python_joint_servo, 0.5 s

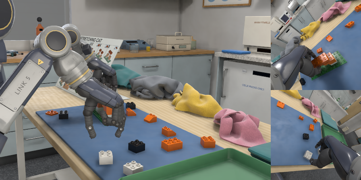R joints -35 -5 22 142 -18 -105 24, 333 -208 84, 0 0 -100, 93 -36 0, 27, tips 15 18 124, 15 76 125, 6 44 75, -10 40 66, -22 39 60. L joints 10 25 -26 112 4 -98 13, 484 121 88, 1 0 -100, -99 11 -1, 20, tips 15 -22 124, 15 -70 126, 7 -44 63, -10 -43 56, -22 -42 50. Torso joints 533. Base. Camera 44 -829 338, 50 84 -22, 86 -51 2
right.servo_j([-0.605, -0.088, 0.392, 2.484, -0.318, -1.835, 0.420])
right.gripper.move(0.027)
right.move_thumb(0.015, 0.018, 0.124)
right.move_index(0.015, 0.076, 0.125)
right.move_middle(0.006, 0.044, 0.075)
right.move_ring(-0.010, 0.040, 0.066)
right.move_little(-0.022, 0.039, 0.060)
left.servo_j([0.173, 0.435, -0.460, 1.956, 0.065, -1.704, 0.231])
left.gripper.move(0.020)
left.move_thumb(0.015, -0.022, 0.124)
left.move_index(0.015, -0.070, 0.126)
left.move_middle(0.007, -0.044, 0.063)
left.move_ring(-0.010, -0.043, 0.056)
left.move_little(-0.022, -0.042, 0.050)
torso.move(0.533)
base.move(0.000, 0.000, 0.000)

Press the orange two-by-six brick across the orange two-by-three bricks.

right.gripper.move(0.028)
right.move_thumb(0.015, 0.017, 0.124)
right.move_ring(-0.011, 0.040, 0.066)
right.move_little(-0.021, 0.038, 0.060)
left.gripper.move(0.025)
left.move_thumb(0.015, -0.020, 0.124)
left.move_index(0.015, -0.074, 0.126)
left.move_middle(0.007, -0.044, 0.073)
left.move_ring(-0.010, -0.040, 0.064)
left.move_little(-0.021, -0.039, 0.056)
